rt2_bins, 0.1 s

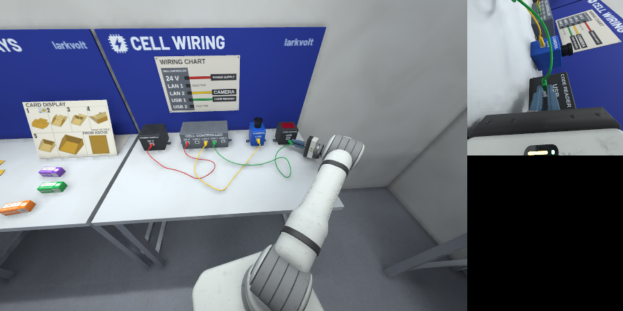R 636 -417 54, 79 61 -9, 16 -5 99, 8. Base. Head -16 43. Camera 4 126 654, 70 -21 -68, -28 -96 0

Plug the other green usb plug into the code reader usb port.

0 128 128 128 128 128 128 255 128 128 128 128 128
